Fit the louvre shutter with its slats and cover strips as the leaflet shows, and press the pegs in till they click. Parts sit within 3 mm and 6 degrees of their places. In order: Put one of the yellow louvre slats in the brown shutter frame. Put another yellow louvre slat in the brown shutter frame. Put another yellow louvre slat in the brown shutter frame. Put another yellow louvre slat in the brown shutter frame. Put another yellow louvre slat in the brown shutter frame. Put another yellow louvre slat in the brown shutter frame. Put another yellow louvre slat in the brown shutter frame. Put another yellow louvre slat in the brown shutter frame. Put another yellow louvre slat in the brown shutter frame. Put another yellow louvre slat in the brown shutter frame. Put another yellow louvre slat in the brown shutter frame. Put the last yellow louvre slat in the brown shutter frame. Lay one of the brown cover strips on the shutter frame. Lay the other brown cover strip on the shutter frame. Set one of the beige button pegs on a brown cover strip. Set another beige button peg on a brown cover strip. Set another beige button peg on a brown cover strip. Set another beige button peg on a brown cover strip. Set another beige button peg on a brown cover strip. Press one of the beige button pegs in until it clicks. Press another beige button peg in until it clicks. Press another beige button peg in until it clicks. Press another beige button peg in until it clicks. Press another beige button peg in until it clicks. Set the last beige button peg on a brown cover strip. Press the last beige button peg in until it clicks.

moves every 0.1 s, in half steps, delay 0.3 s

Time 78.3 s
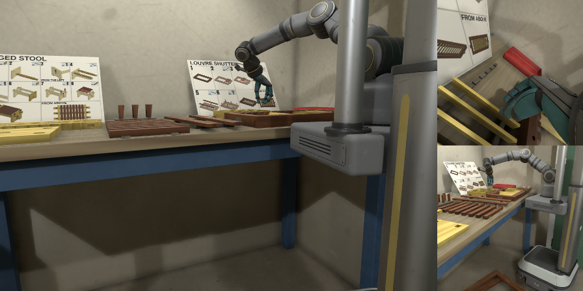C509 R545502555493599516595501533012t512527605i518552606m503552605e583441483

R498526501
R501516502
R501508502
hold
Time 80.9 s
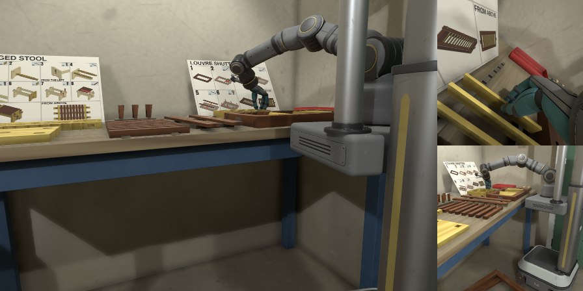C509 R544511559497598518594497533002t512532605i517546606m503548605e576450486

R506452498
R506444492
R515448474497500508500
R531466444493500517500e568426475
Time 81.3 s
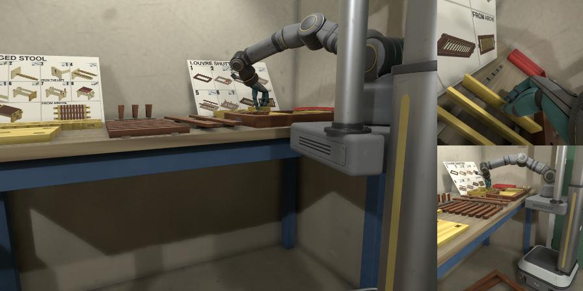C509 R544508559497598518594497533002t512532605i517546606m503547605e577448485

R550484417488500526500
R560496401487502530500
R563500398485502532500
R560502401485502532500
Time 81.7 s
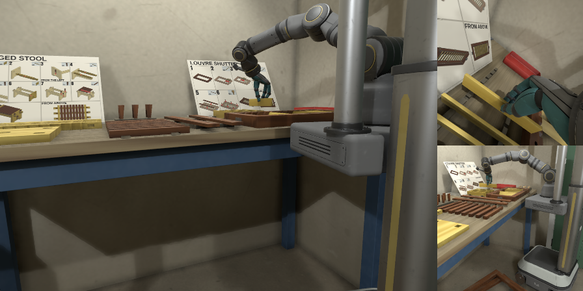C509 R547499553491598516594503533002t512532605i517546606m503547605e586436481

R559502404485502532500
R559504404485500532500
R560502401485500532500
R561502399485500532500
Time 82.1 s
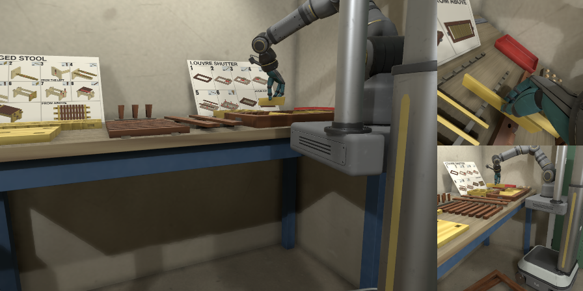C509 R556499538476596510593520532002t512533605i517546606m503547605e598425471

R558502402485502532500
R556506406485502529500
R541510425488502523500e417494395
R518512453
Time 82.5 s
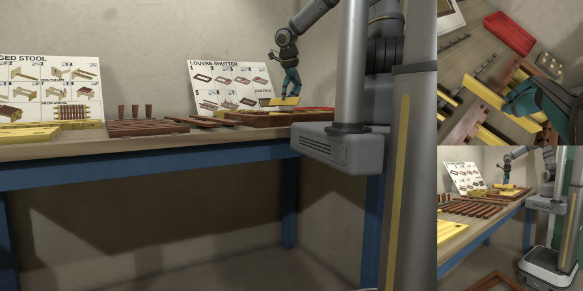C509 R565499521458591502587540529002t512533605i517546606m503547605e603414451

R500512479497500508500
R493512495
hold
hold
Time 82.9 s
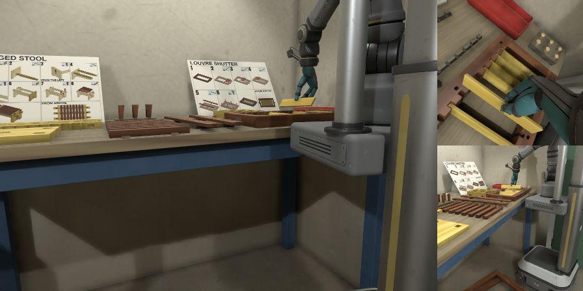C509 R572501507445584497581553525002t512533605i517546606m503547605e590411431

hold
hold
R500502500
R500502500503500500500m500498500
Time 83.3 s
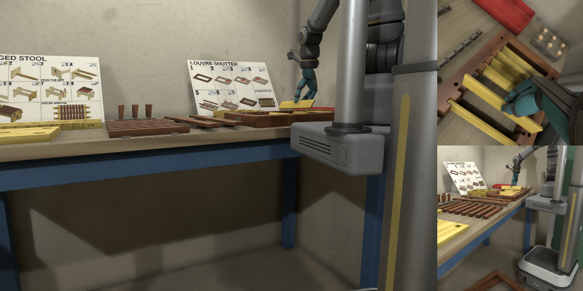C509 R571502506444583497580555525002t512533605i517546606m503547605e591411432

R497504500504500502500
R494504500507502505500
R494506500507502505500
R494506500507502505500
R496506498507502505500
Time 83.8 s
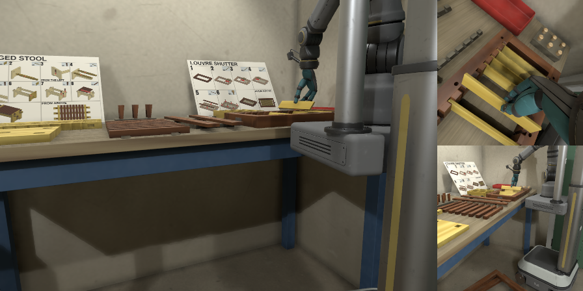C509 R570503506444583498579555526002t512533605i517546606m503548606e590411431

R495506497505502503500
R496506498504502502500
R496508498
R497508500
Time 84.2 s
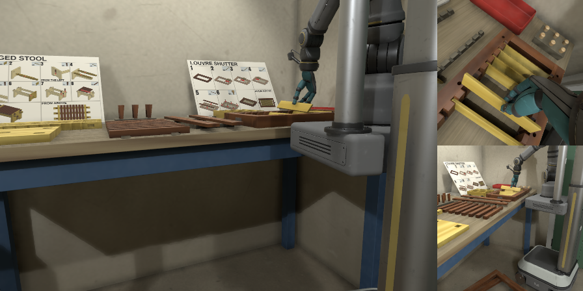C509 R569504506441581502578556527002t512533605i517546606m503548606e589412429

R497506497501500502500
hold
R500502497
hold
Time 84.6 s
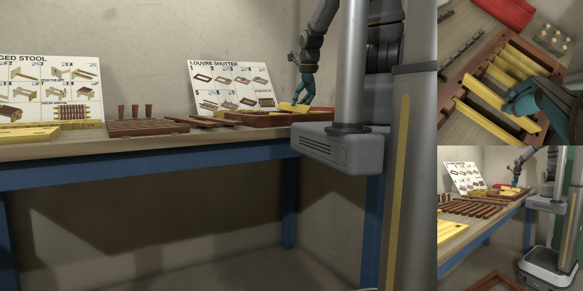C509 R569505505441581504578556527002t512533605i517546606m503548606e589412429

hold
hold
hold
hold
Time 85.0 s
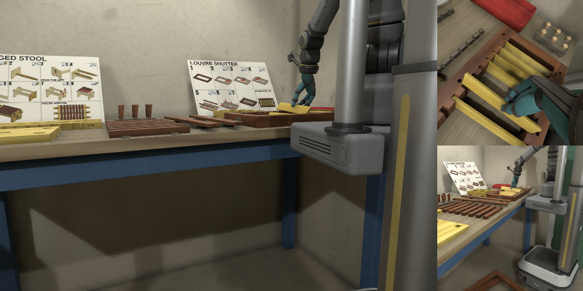C509 R568506505441580504578556528002t512533605i517546606m503548606e588412428

hold
R500500503
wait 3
R500500500
R499500498500500497500
R499502498498500494500
R497502500495498494500
R496504501493496495500
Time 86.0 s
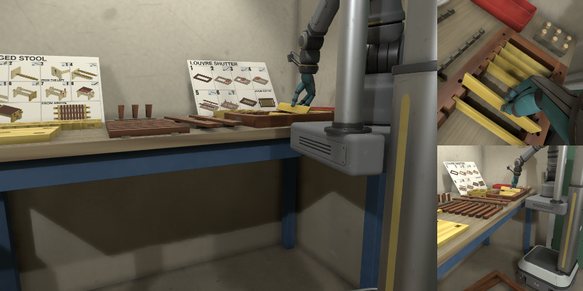C509 R568506505441580504578556528002t512533605i517546606m503548606e589412429

R496506501495496497500
R494510500496496498500
R492512499
R490514498497498500500
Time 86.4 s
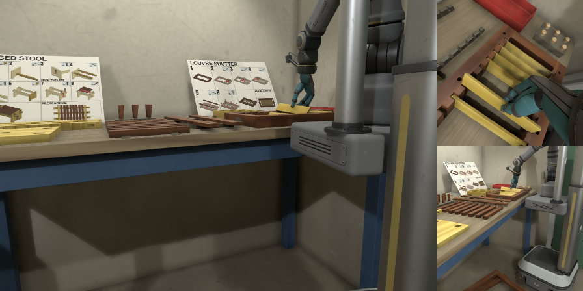C509 R568506505444583501580554527002t512533605i517546606m503548606e590412431

R489514496
R490512498
R493508498m500496499
hold
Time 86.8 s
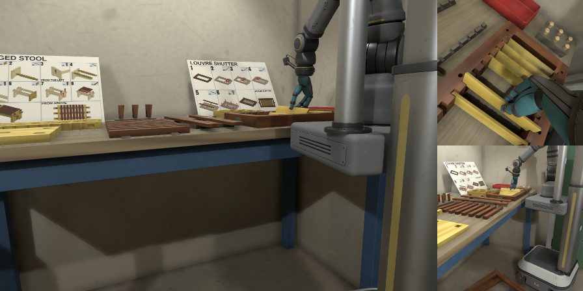C509 R566508504444583499580554528002t512533605i517547606m503548606e592411433

R497502500
hold
hold
hold
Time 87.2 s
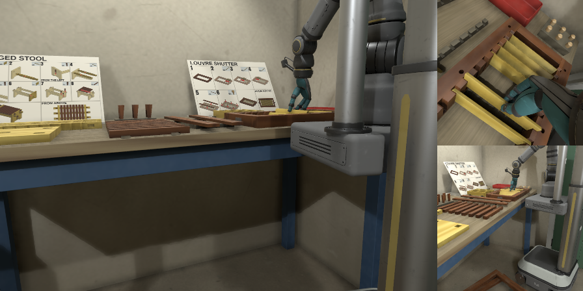C509 R565510504444583499580554527001t512533605i517547606m503548606e594411436

Rt501507498i500494498m500497498
Rt500502499i500498499m500499499
Rt500499500i500501500m500501500
Rt500499500i500501500m500501500
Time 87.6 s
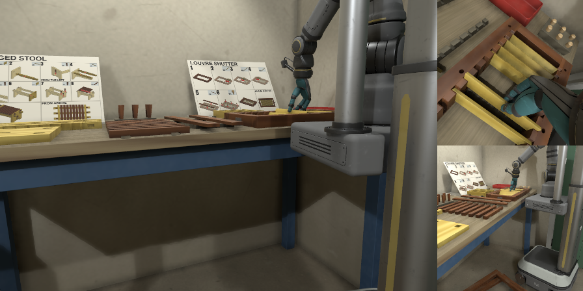C509 R565510504444583499580554527001t512533605i517547606m503548606e594411436

Rt500498500i500502500m500502500
Rt500497500i500502500m500502500
Rt500494500i500505500m500505500
Rt500496500i500504500m500503500
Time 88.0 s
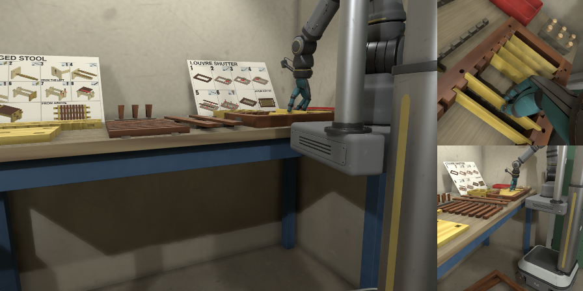C509 R565510504444583499580554527005t512532605i517549606m503550606e594411436

Ri500501499m500501499
hold
Rm501499499
hold
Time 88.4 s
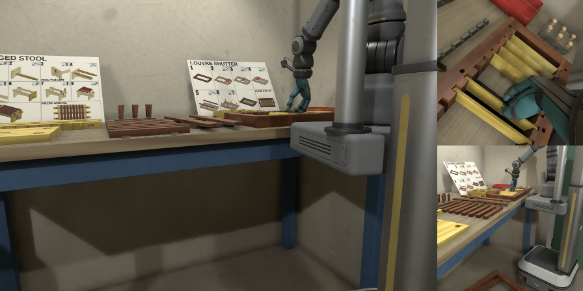C509 R565510504444583499580554527013t512527605i517553606m503553606e594411436

Rm500499500
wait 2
R504494502
R508488503
R514476507
R516464515
R505458536500500497500
R486456560500498494500
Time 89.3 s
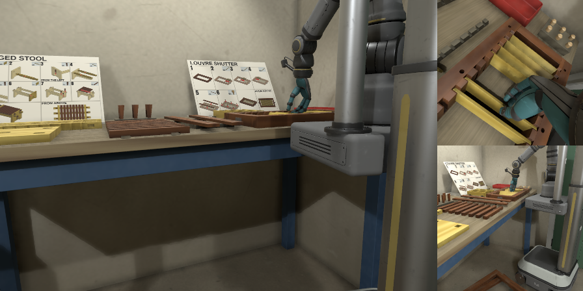C509 R565509504444583498580554527012t512527605i517552605m503552605e593411435

R466466580504500486500
R452478592510500478500
R442492598513500470500
R435500602515500466500
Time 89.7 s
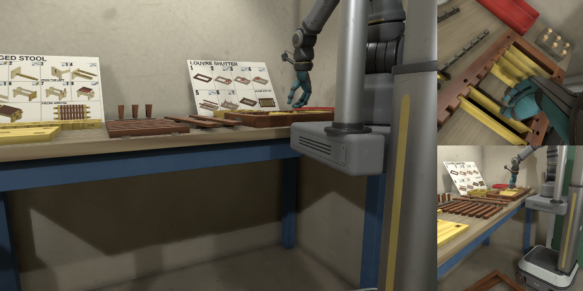C509 R566503509445584498580553528012t512527605i517552605m503552605e594411436

R433504600515500463500
R432502599515500463500
R434502597515500463500
R435500599515500463500
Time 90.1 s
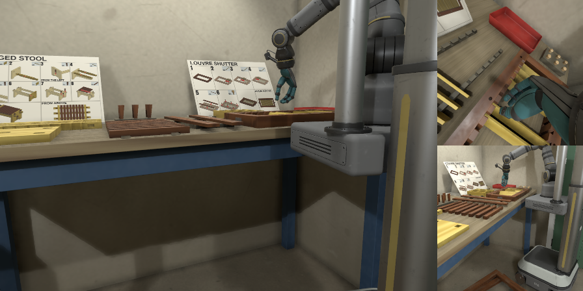C509 R557500525459591502587539530012t512527605i517552605m503551605e605418461

R435502599515500463500
R435506596517498464500
R451524572513498473500
R472542541508498482500
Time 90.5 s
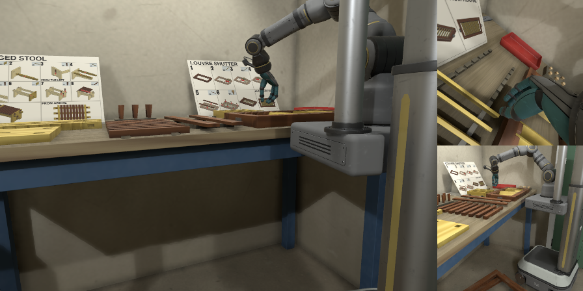C509 R546501542479597510593516532012t512527605i517552605m503551605e591432478

R490548516
R498542504
R500530503
R500520500
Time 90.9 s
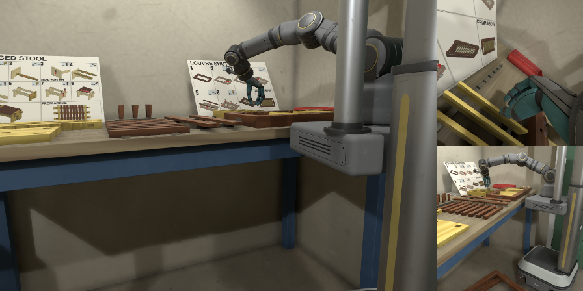C509 R538505556497599517594497533012t512527605i517552605m503551605e573449484

R500510500
hold
hold
hold
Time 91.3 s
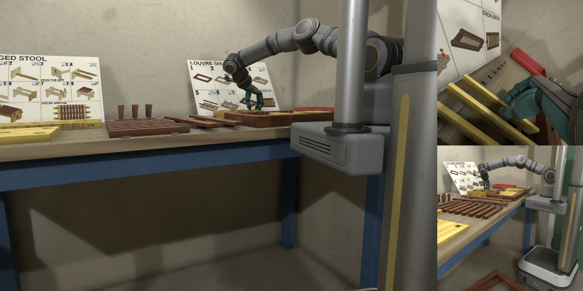C509 R537511556498598517594496533012t512527605i517552605m503551605e572452485

Rt501506500i500497501m500495500
hold
Rt500507500i500495500m500494500
Rt500506500i500493500m500494500
Rt500501499i500493499m500499499
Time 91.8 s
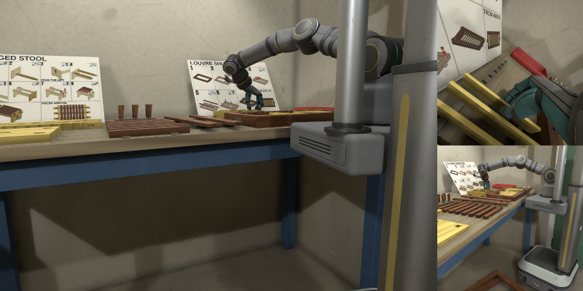C509 R537512556498598518594496533008t512529605i517551606m503550606e572452485

Rt500505498i500496499m501498498
Rt501510497i500497498m501497498
Rt501514496i500497498m501496499
Ri500495498m500496499
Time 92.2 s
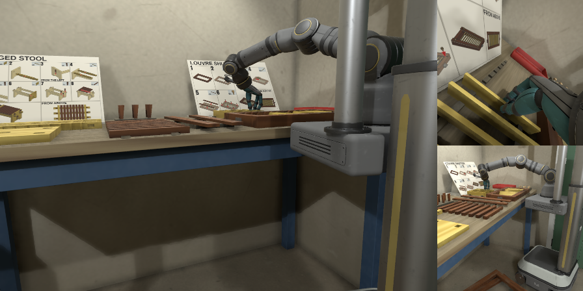C509 R537512556498598518594496534003t512530605i518545606m503547606e572452485

Rt501511496m500495498
Ri499493497
R503496500
R501492502
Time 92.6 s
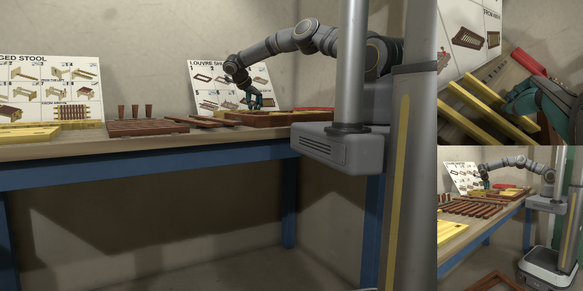C509 R537512556498598517594496534001t513533605i518547606m504547606e572452485

R501484502
R500474500
R502464499
R502454496e507484496
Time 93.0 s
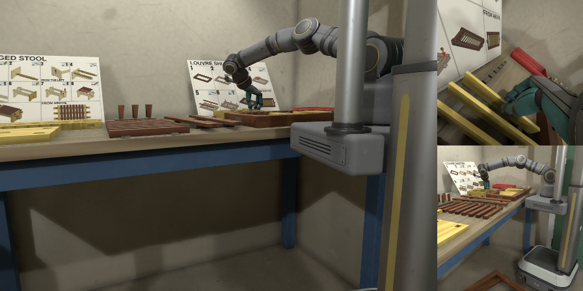C509 R537511556498598517594496534001t513533605i517546605m504547606e572452484

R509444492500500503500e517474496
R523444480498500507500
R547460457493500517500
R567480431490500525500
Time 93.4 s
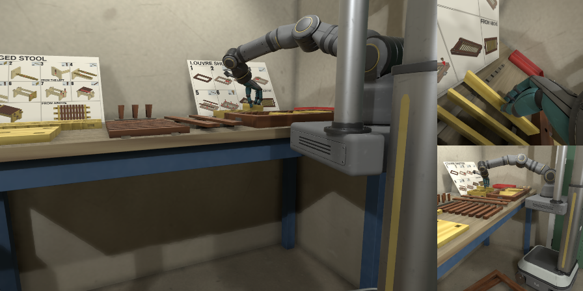C509 R537504556497598518594496534001t513533605i517547605m503547606e573449484

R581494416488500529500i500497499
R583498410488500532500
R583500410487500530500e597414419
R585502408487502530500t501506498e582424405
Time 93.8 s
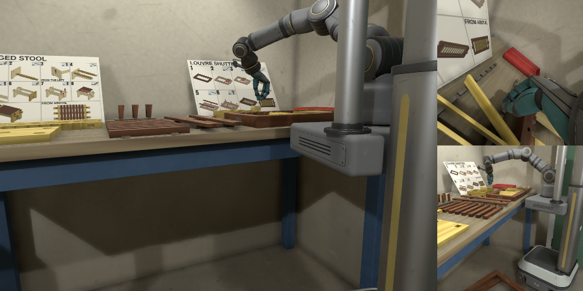C509 R545499548488598514594507534000t512537604i517544604m504543604e583439481

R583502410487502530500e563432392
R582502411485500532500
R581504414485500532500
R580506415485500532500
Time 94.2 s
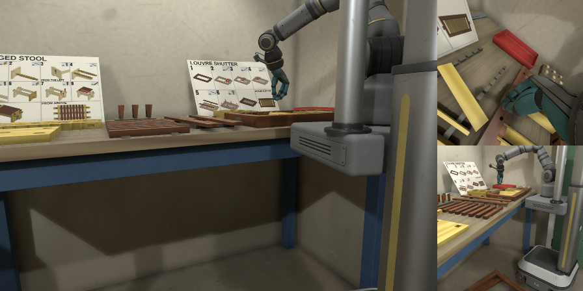C509 R558499533470595508591526533000t513537603i518545605m504543604e600423468

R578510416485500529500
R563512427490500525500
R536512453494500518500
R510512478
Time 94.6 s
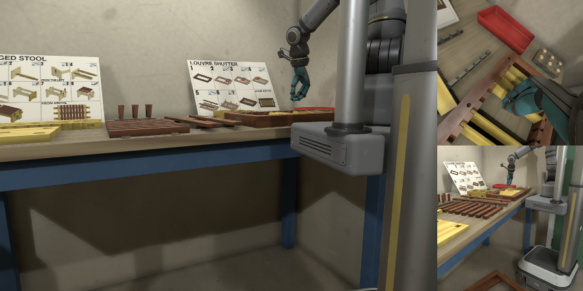C509 R571499517453588501584544530000t513537604i518545605m504543604e602413445

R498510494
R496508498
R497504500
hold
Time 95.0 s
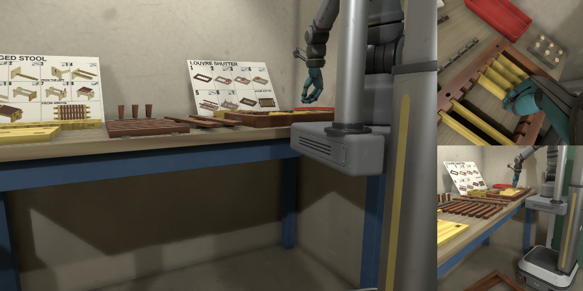C509 R577502509445583498580553528000t513537604i518545605m504543604e589412431

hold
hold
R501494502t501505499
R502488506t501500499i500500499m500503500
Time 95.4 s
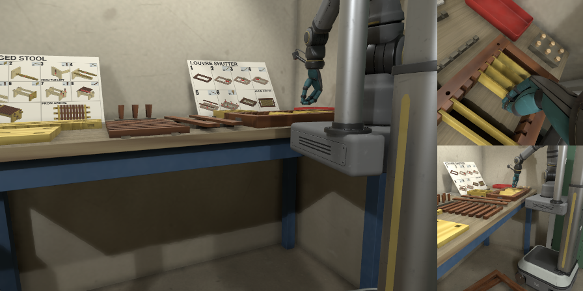C509 R576502509445583498580554528000t513537604i518545605m504543604e590412432

R494482524499500498500t500492501i500505501m500507501
R481482545499500496500t500489501i500508501m500509501
R457486564502500487500t500490501
R437492573507500481500i500504500
R419496578513500475500
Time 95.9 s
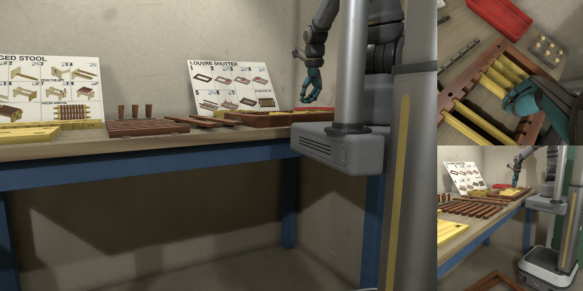C509 R575500512446584497580553528004t513532604i518549605m504549605e593411435

R415502582515500471500
R411506580515500468500
R411508580514500467500
R411506577514500467500
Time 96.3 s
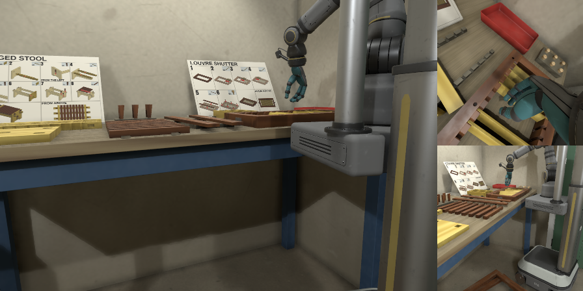C509 R566499523455589500585543530014t513526605i518552605m504553605e607414451

R412504576514500467500
R412502576512500468500
R413502573512500468500
R416506571513500470500
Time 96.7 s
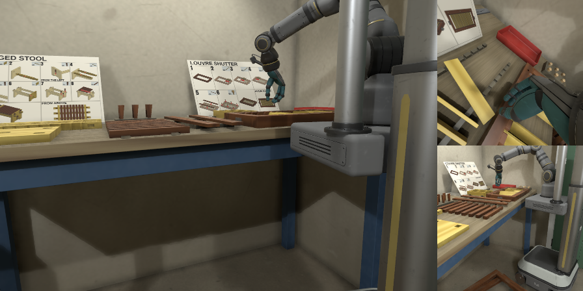C509 R549501538475597508592521532014t513526605i518553605m504553605e595428475

R422510565513500473500
R444526546510500481500
R468542528506498489500
R489546509
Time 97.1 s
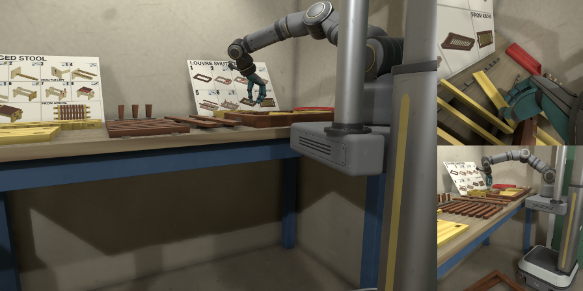C509 R535502551493599514594502533014t513526605i518553605m504553605e574446483

R498538504
R500526500
R500516500500500500500
R503508500
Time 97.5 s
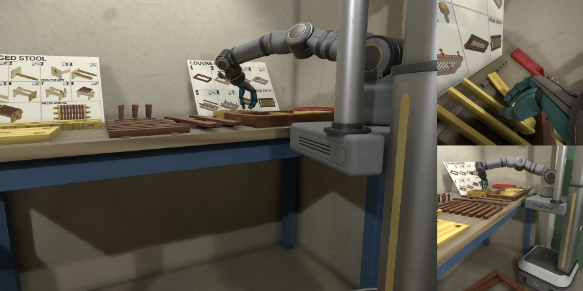C509 R531509554498599517594496533014t513526605i518553605m504553605e567456483

hold
R503500500
hold
hold
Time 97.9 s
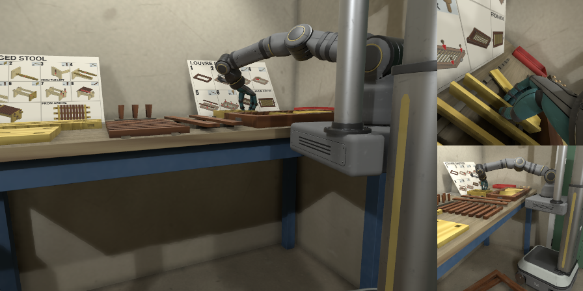C509 R530512554498599516594496533014t513526605i518553605m504553605e566457483

hold
R503500500
R504502499
hold
R504502499
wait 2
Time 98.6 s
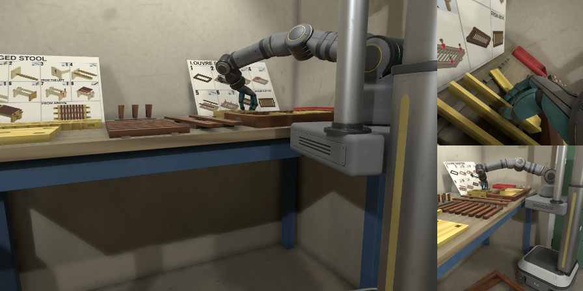C509 R531512554498599517594496533014t513526605i518553605m504553605e567457483

hold
Rt500504500i500497500m500497500
Rt500506500i500495500m500495500
Rm500495500
Rt500505500i500495500m500494500
Rt500505500i500495500m500494500
